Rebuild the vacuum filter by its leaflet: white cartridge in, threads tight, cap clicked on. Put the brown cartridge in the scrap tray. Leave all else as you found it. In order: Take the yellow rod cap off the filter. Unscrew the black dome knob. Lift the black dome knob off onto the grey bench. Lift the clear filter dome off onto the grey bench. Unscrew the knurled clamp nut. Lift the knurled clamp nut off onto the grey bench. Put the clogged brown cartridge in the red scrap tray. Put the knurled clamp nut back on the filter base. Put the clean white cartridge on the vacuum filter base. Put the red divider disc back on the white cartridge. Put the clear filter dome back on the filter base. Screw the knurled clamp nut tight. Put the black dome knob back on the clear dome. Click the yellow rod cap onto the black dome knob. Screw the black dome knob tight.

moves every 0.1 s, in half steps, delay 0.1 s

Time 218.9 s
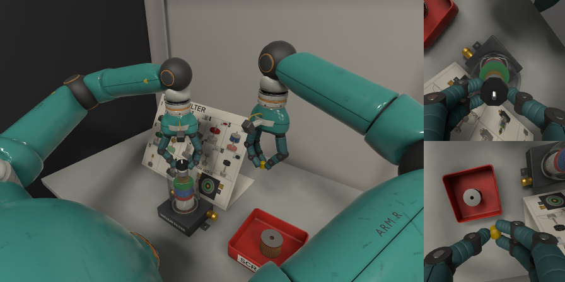C529 R531578364500600500432500573005t500487645i512509646m488509647e568540303 L479588380500600500400500491027t500523645i512478647m488480646e411548404

L500498500500466500500t500502500i500498500m500498500
L502498499500434500500t500503500i500497500m500497500
L502500499500406500500t500504500i500496500m500496500
L502500499501392502500t500506500i500495500m500493500e496480495
L502500499501388502500t500505500
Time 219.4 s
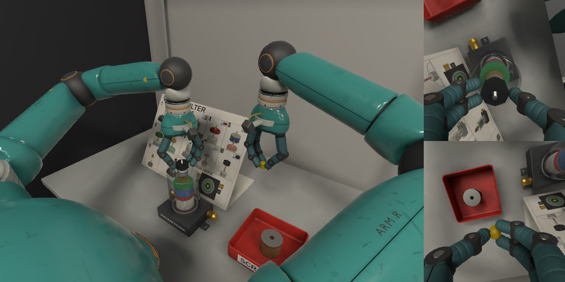C529 R531578364500600500432500573005t500487645i512509646m488509647e568540303 L480588380500600500416500446035t500528646i512474647m488476647e411545404

L502500499500388500500t500502500e495478494
L500500500500388500500
L500500500500388500500t500499500
L500500500500390500500t500499500e495480494
L502500499500390500500
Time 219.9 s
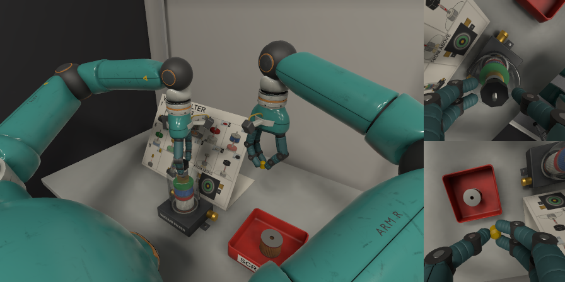C529 R531578364500600500432500573005t500487645i512509646m488509647e568540303 L480588380500600500504500400043t500531646i512471647m488471647e410540402

L500500500500388500500e496476493
L501500502500388500500
L501500502500390500500
Rt500503499i500498500m500496498 L500500500500390503500e497476490
L500500500501388502500
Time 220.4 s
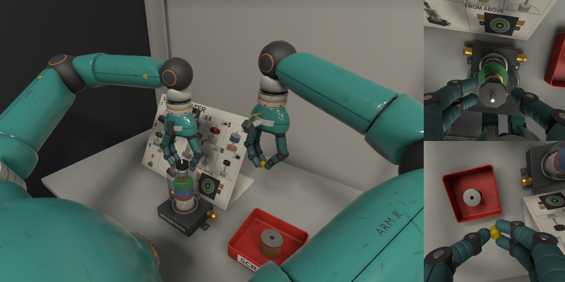C529 R531578364500600500432500573005t500487645i512509646m488509647e568540303 L480588380500600500588500453043t500531646i512471647m488471647e409534400

L500500500501388502500
L498498501500388500500
L500500503500390500500e494472487
L500500500500390500500
Rt500504499i500497499m500496499 L500498500501388502500
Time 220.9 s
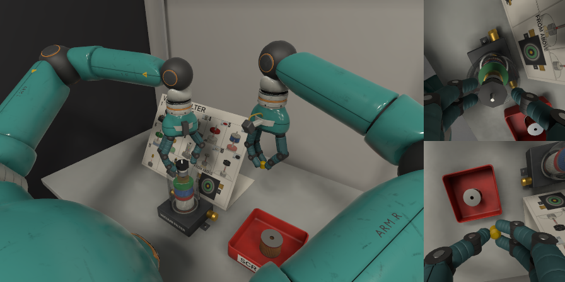C529 R531578364500600500432500573005t500487645i512510647m488508646e568540303 L480588380500600500585500553043t500531646i512471647m488471647e407528397

L498502501501388502500
L498500501500390500500
L497500500500390500500e497474484
L499500498501388502500
L500500500501388502500
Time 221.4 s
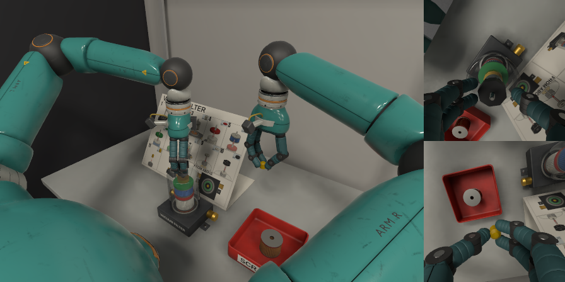C529 R531578364500600500432500573005t500487645i512509647m488508647e568540303 L480588380500600500508500600043t500531646i512471647m488471647e407521394

Rt500505498 L500500500500388500500
L499500498500398500500e500474482
Rm500495498 L499500498500436500500
Ri500496498
hold
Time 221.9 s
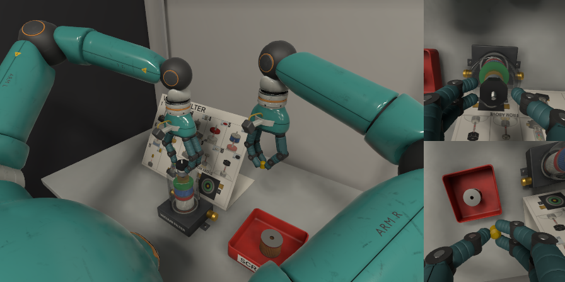C529 R531578364500600500432500573005t500487645i512509647m488508647e568540303 L480587380500600500420500560043t500531646i512471647m488471647e407515389

hold
Lt500495500i500505500m500504500
Li500506500m500505500
L500500500500502500500t500495500m500505500
Lt500495500i500506500m500505500
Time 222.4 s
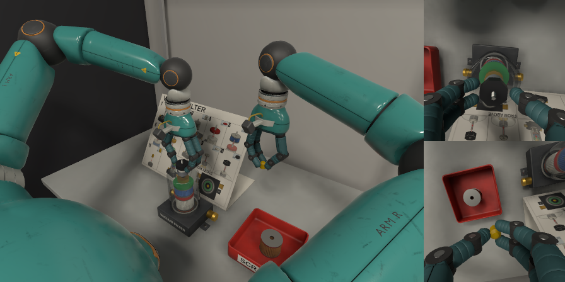C529 R531578364500600500432500573005t500487645i512509646m488508647e568540303 L480588380500600500419500559037t500528646i512474647m488473647e407515390

L500500500500502500500t500495500i500501500m500505500
L500500500500504500500t500495500m500505500
L500500500500512500500t500499500i500502499m500501500
L500500500500526500500t500491497i500509497m500506498
L500500500500560500500t500485494i500514495m500511496
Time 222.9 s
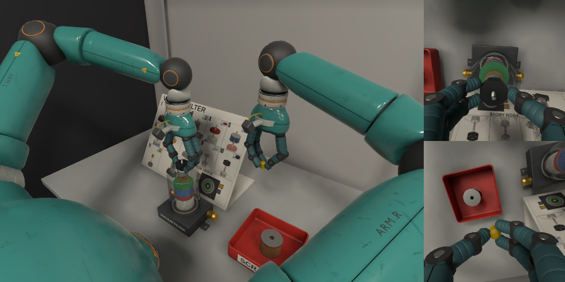C529 R531578364500600500432500573005t500487645i512509646m488508647e568540303 L480587380500600500422500563031t500524646i512475647m488477647e407516390

L501500502500594500500t500484494i500514496m500512496
L501500502500608500500t500484494i500514496
L501498502499610498500m500512496e500520513
L501498502499612498500t500482493i500516495m500514495
L501498502500612500500
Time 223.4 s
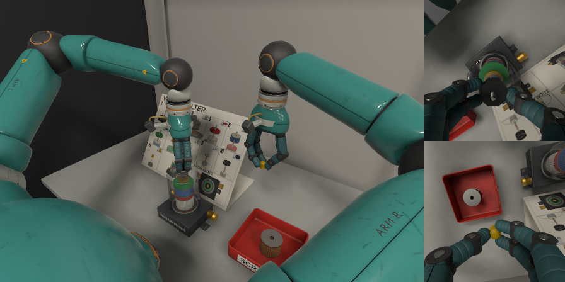C529 R531578364500600500432500573005t500487645i512509646m488508647e568540303 L480588380500600500492500600028t500522645i512477647m488478646e407521394

L501498502500612500500t500481493i500517495m500515495
L501498502499612498500t500479491i500519494m500517494
L501498502499612498500e501518510
L501498502500612497500t500480492
L501498502502612499500
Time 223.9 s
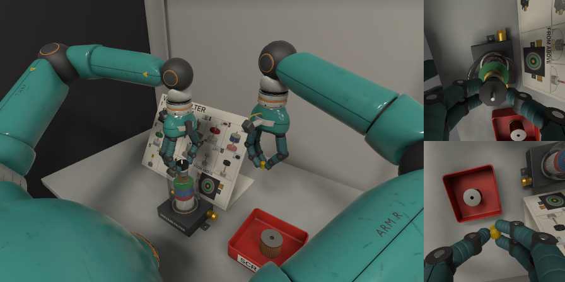C529 R531578364500600500432500573005t500487645i512509646m488508647e568540303 L480588380500600499583501556027t500522645i512477647m488478646e408528398

L501498502500612500500
L501498502499612498500e502520509
L501498502499610498500
L501498502500610497500
L501498502500612497500e502518509
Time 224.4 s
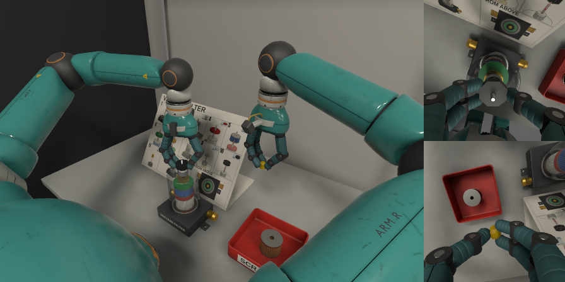C529 R531578364500600500432500573005t500487645i512509646m488508647e568540303 L480588380500600499594500466027t500522645i512477647m488478646e409534400

L501498502499612498500
L503498503500612500500
L503498503499612498500e507516505
L501498502499612498500
L501498502500612497500
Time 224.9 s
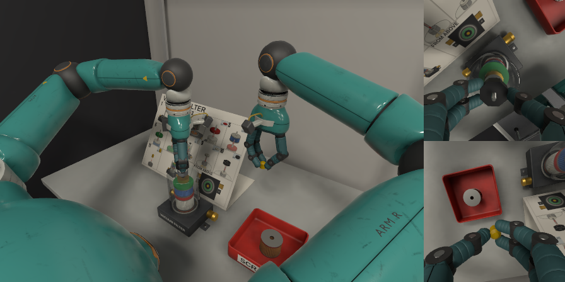C529 R531578364500600500432500573005t500487645i512509646m488508647e568540303 L479588380499600500507500400027t500523645i512478646m488479646e409539402

L503498500499612498500
L501498502500612500500t500478491i500516495m500515495e507520505
L501498502500612500500
L501498502500612500500e505516503
L501498502499604498500
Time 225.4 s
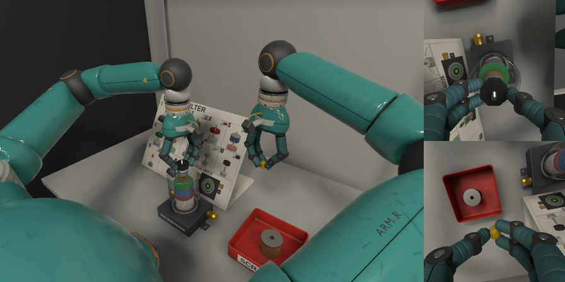C529 R531578364500600500432500573005t500487645i512509646m488508647e568540303 L479588380500600500417500444027t500523645i512478647m488479646e411546404

L501498502499566498500
hold
hold
hold
Lt500489497i500509498m500508498
L503498500501494502500t500499500i500501500m500501500
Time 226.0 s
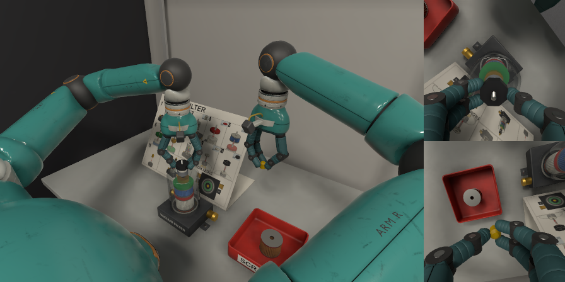C529 R531578364500600500432500573005t500487645i512509646m488508647e568540303 L479588380500600500400500491027t500523645i512478647m488479646e411548405

Rt500505498i500497499 L503498500501482502500t500502500i500499500m500499500
L500498500500466500500t500502500i500497500m500497500
L500498500500434500500t500503500i500496500m500496500e493486498
L502500499500406500500t500505500i500494500m500493500
L500500497500392500500t500505499e493478495
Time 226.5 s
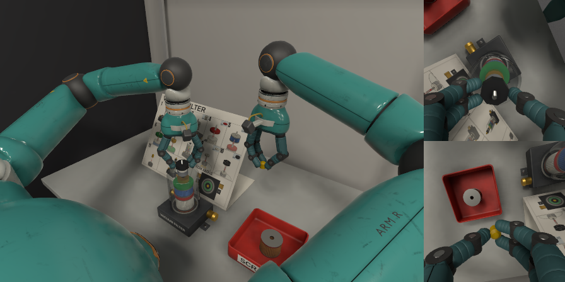C529 R531578364500600500432500573005t500487645i512509646m488508647e568540303 L479588380500600500407500463033t500527646i512475647m488477647e411546404

L500500497500388500500t500504499
L502500499500388500500t500501499
L500500500498388501500m500499500e496476493
L500500500498388501500t500499500
L503500500501388502500
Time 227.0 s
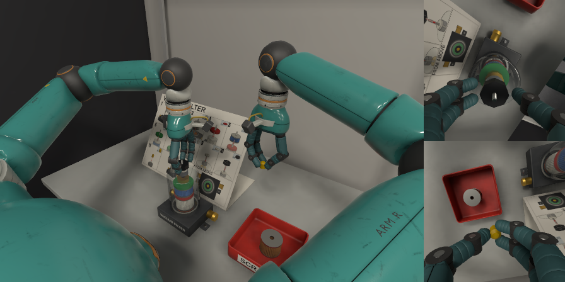C529 R531578364500600500432500573005t500487645i512509646m488508647e568540303 L480588380500600500484500401043t500531645i512470647m488471647e410541403

L502500499501388502500
L500500500500388500500e496476493
L501500502500388500500
L501500502501388502500
L500502500501390502500
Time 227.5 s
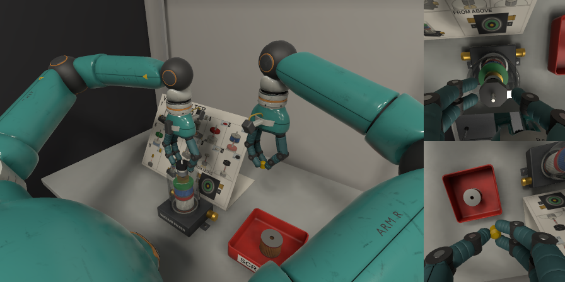C529 R531578364500600500432500573005t500487645i512509646m488508647e568540303 L480588380500600500578500437043t500531645i512470647m488471647e409535401

L500500500500390500500e494476490
L498498501500388500500
L498498501501388502500
L501498502501388502500
L500502500500388500500e497474487
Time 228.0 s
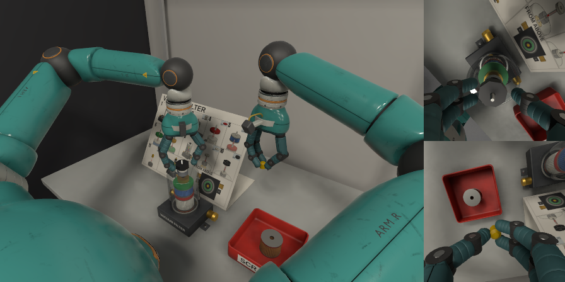C529 R531578364500600500432500573005t500487645i512509646m488508647e568540303 L480588380500600500593500536043t500531645i512470647m488471647e408529398

L498502501500390500500
L498498501501388502500
L498500501501388502500
L500500500500388500500e499472483
L499500498500388500500
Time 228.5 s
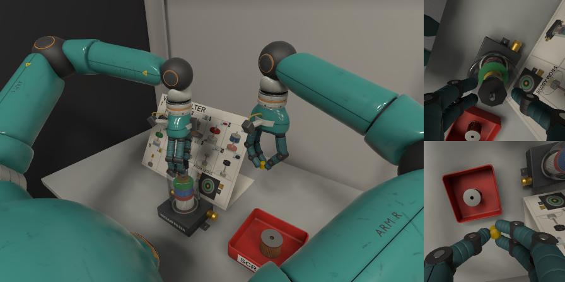C529 R531578364500600500432500573005t500487645i512509646m488508647e568540303 L480588380500600500525500597043t500531645i512470647m488471647e407523395

L499500498501390502500
L499500498501390502500
L500500500500396500500
L500500500500434500500
hold
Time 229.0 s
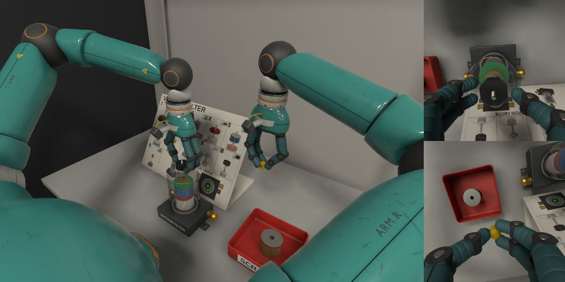C529 R531578364500600500432500573005t500487645i512509646m488508647e568540303 L480588380500600500423500564043t500531645i512470647m488471647e407516390

L500500500500496500500
hold
hold
L500500500500502500500t500496500i500505499m500504500
Li500506499m500505500
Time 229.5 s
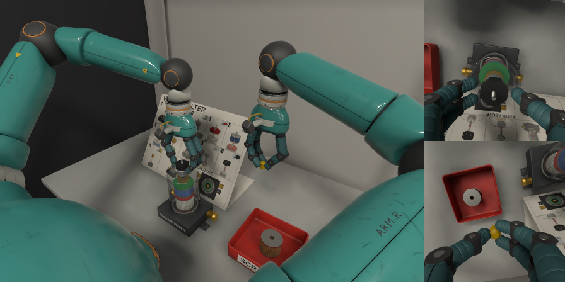C529 R531578364500600500432500573005t500487645i512509646m488508647e568540303 L480588380500600500417500556043t500531645i512470647m488471647e407516390

L498500501500502500500t500496500
L498500501500502500500t500496500i500505500m500505500
L500500500500504500500t500496500i500501500m500505500
L500500500500504500500t500496500i500499500m500505500
L500500500500512500500t500501500i500499500m500505500
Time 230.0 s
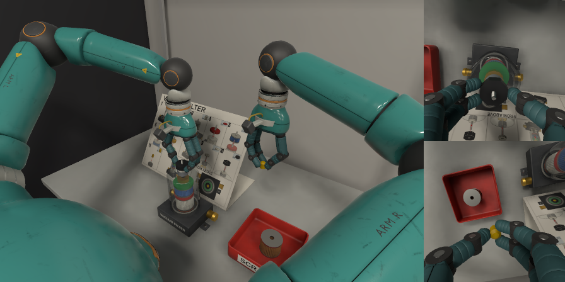C529 R531578364500600500432500573005t500487645i512509646m488508647e568540303 L480588380500600500419500558031t500525645i512475647m488477647e407516390

L500500500500526500500t500493498i500507498m500505498
L500500500500560500500t500486495i500513497m500511496e501510507
L500500500500592500500t500483494i500514496
L500500500499608498500t500486495i500511497
L500500500499612498500i500512497m500511497
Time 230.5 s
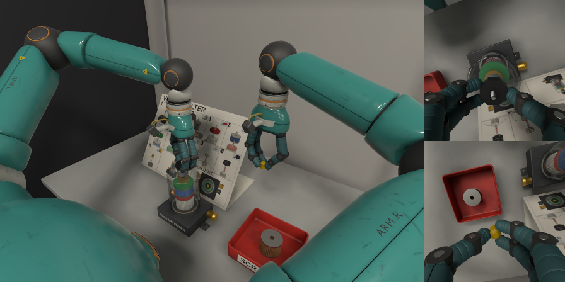C529 R531578364500600500432500573005t500487645i512509646m488508647e568540303 L480588380500600500450500587028t500523645i512476646m488479646e407519392

L500500500500610500500t500485495m500512496e500520513
L500498500500610500500t500483494i500514496m500514495
L498500501500612500500t500481493i500516495m500515495
L500500503499612498500t500483494i500515496m500514495
L500498503499610498500t500482493i500516495m500516495e501518510
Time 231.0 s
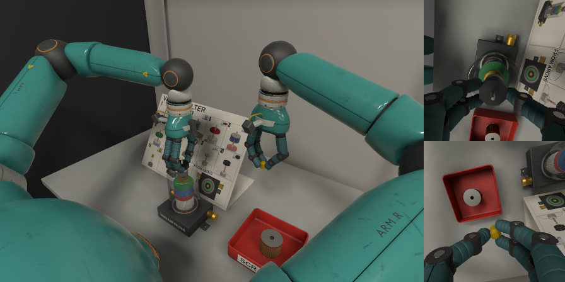C529 R531578364500600500432500573005t500487645i512509646m488508647e568540303 L480588380500600500550500587027t500522645i512476646m488479646e407526396

L500498503502612499500t500481492i500517494m500517494
L500500503502612499500t500481493
L500498503500610500500i500517495
L501498504499610498500e502520509
L501498504499610498500
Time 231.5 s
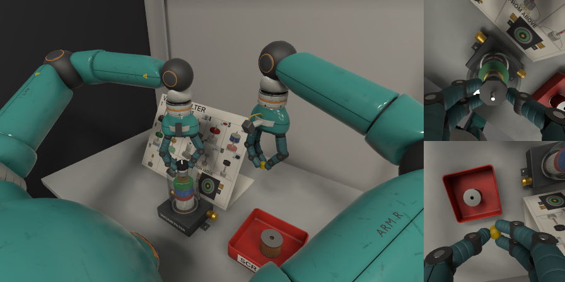C529 R531578364500600500432500573005t500487645i512509646m488508647e568540303 L480588379499600500599501490027t500522645i512477646m488479646e408532399

L501498504500610497500
L503498503500612497500e504518507
L503498503500612497500
L503498503500612500500
L503498503500612500500e507516505
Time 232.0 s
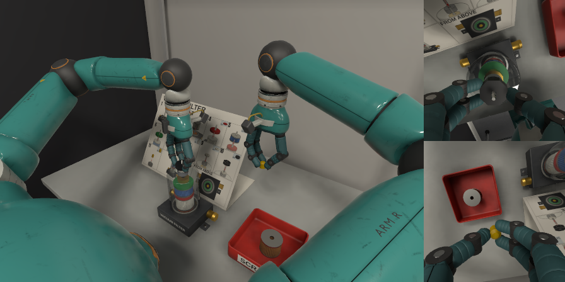C529 R531578364500600500432500573005t500487645i512509646m488508647e568540303 L479588379500600500541500409027t500523645i512477646m488480646e409538402

L504498502499610498500
L504498502500612497500
L504498502500610497500
L504498502499596498500e505514503
L504498502499580498500
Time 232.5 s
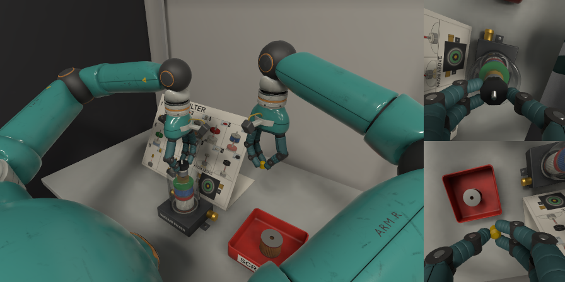C529 R531578364500600500432500573005t500487645i512509646m488508647e568540303 L479588380500600500452500412027t500523645i512477646m488480646e410543404

L504498499500566500500
L504498499500554500500i500515495m500514494
L504498499500542500500
L504498499500532497500
L504498499500520497500
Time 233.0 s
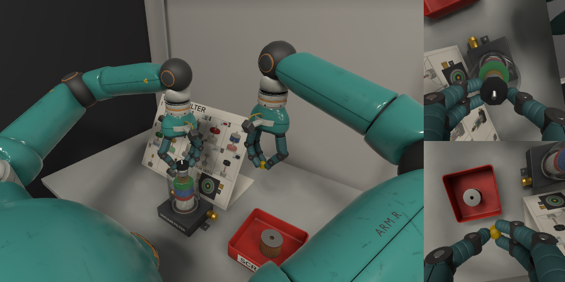C529 R531578364500600500432500573005t500487645i512509646m488508647e568540303 L479588380499600500411499454027t500523645i512478646m488480646e411546404

hold
L503498497500504500500
hold
Lt500484494i500512496m500511496
L503496497t500495498i500504499m500504499
Lt500501500i500499500m500499500
L503496497t500502500i500498500m500498500
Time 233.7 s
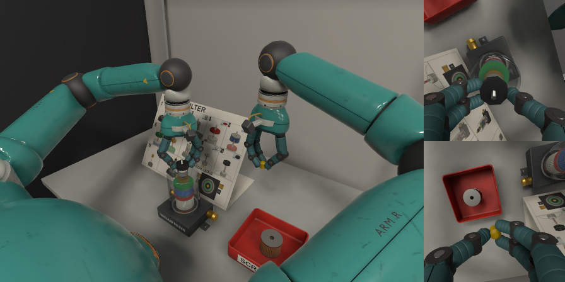C529 R531578364500600500432500573005t500487645i512509646m488508647e568540303 L479588380500600500409500459027t500523645i512477646m488480646e411547404

L503494497t500503500i500497500m500496500
L502482499t500503500i500496500m500496500
R498500501 L500468500500500500500t500512500i500488500m500486500e499474493
R487500503 L497454505500498500500t500517500i500483500m500481500e490454488
R472500508 L490446519500494500500e484454487
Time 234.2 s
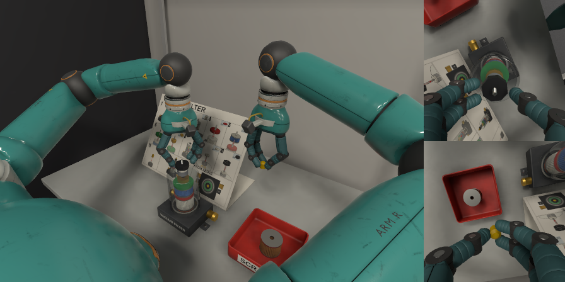C529 R531578364500600500432500573005t500487645i512509646m488508647e568540303 L480585380500600500408500460036t500528646i512473646m488476646e411544404

R446500514 L472454550500486500500t500508500e464470494
R422498522e485496523 L455470583500482500500e438474495
R398500529 L440488606500478500500e429486497
R385498532 L435498615500476500500e430506501
R382500532 L433508619500474500500e436516502
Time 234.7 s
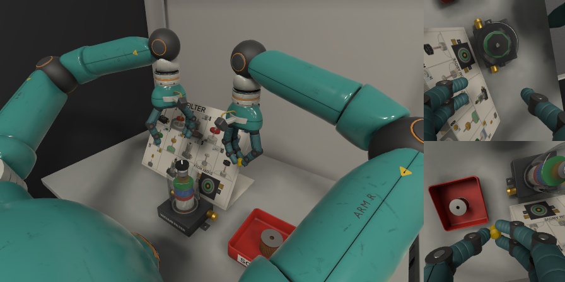C529 R515578369500600500432500573005t500487645i512509646m488508647e561538313 L471574396500600500415500448069t500544646i512458646m488458646e399536402

R387500530 L435510618501474502500
R397502527 L440514609501476502500
R412500523501498502500 L447514595503480500500
R438500516 L460512571503486500500
R464500510 L477506543501492502500
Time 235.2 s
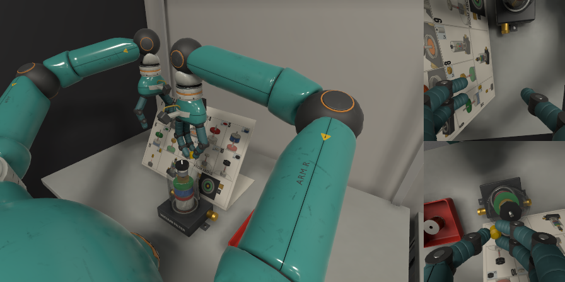C529 R485578377500600500431500573005t500487645i512509646m488508647e541535330 L453577426500600500429500430069t500544646i512458646m488458646e386540402

R485500504 L490502519501496502500
hold
hold
hold
R500500500
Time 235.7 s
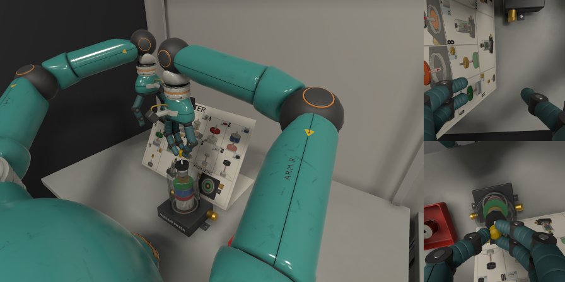C529 R480578378500600500431500573005t500487645i512509646m488508647e537535332 L450578432500600500431500427069t500544646i512458646m488458646e385541402

R500502500
R498506501
R498512501
R498516501
R500516500
R500516500
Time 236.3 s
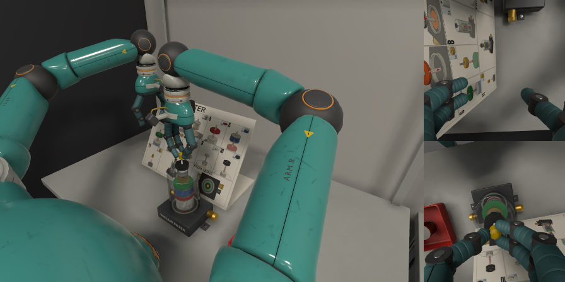C529 R480580378500600500431500573005t500487645i512509646m488508647e537536333 L450578432500600500431500427069t500544646i512458646m488458646e385541402

R500512500
hold
hold
hold
Rt500509497i500494498m500492497
R500502500t500514494i500490496m500488495
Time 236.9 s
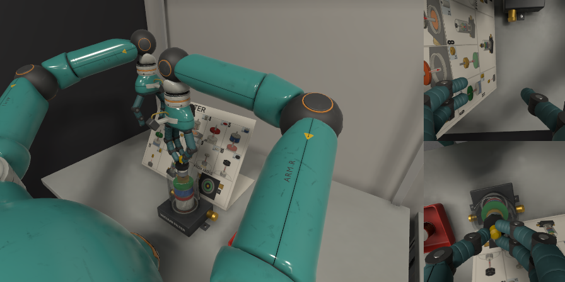C529 R480583378500600500431500573005t500487645i512509646m488508647e538538333 L450578432500600500431500427069t500544646i512458646m488458646e385541402

hold
Rt500514494i500489496m500488495
hold
R500502500m500491496
R500504500i500489495
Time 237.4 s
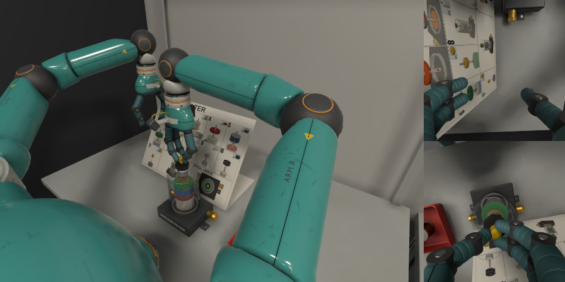C529 R480583378500600500431500573002t500488645i512509647m488506646e538538333 L450578432500600500431500427069t500544646i512458646m488458646e385541402

R500508500
R500510500e500500500
R500512500e498500501
R500516500e498500501
R500518500e503504500
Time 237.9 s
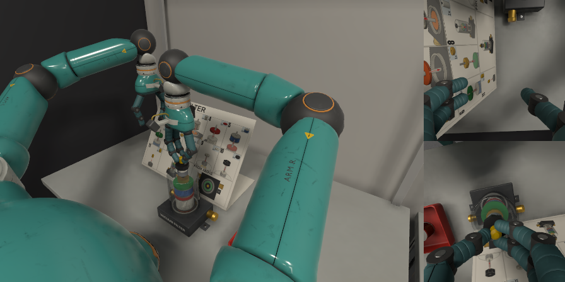C529 R480584378500600501431499573001t500488645i512508646m488506646e538537333 L450578432500600500431500427069t500544646i512458646m488458646e385541402

Re501506502
hold
hold
hold
R500506500
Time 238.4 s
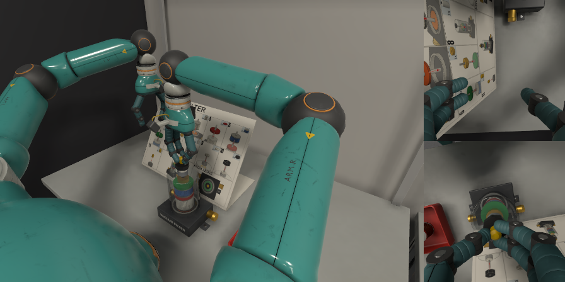C529 R480584378500600501431499573001t500488645i512508646m488505646e538537333 L450578432499600500431500427069t500544646i512458646m488458646e385541402

R500498500
R497496500
R499496498
R499496498
Ri500489495m500490495 L500500500
hold
